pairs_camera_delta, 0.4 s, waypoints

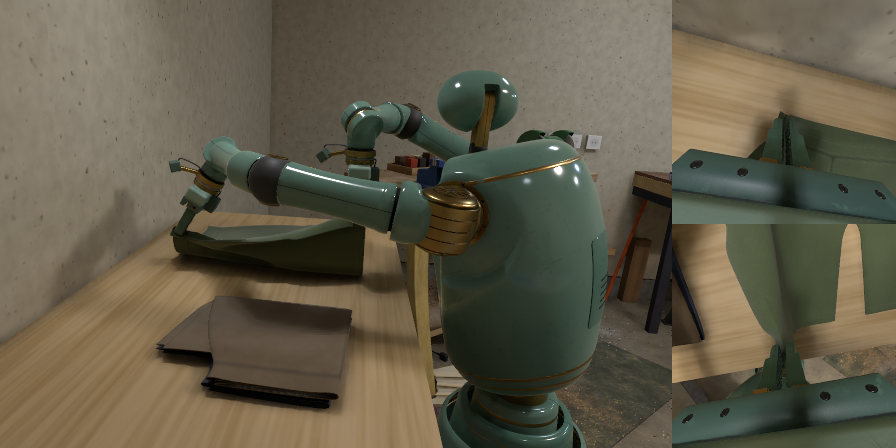R 46 -17 1090, -4 96 26, 3 -26 96, 7. L -376 10 1167, -55 80 24, 3 -26 96, 7. Base. Camera 1231, 6 -96 -27

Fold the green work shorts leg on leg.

R: position x=+0 y=+0 z=+0 grip=+1 | L: position x=-2 y=+9 z=-29 rotation rx=-0.1 ry=+0.0 rz=-0.1 grip=+1 | base forward=+13 left=-24 turn_left=+0.0
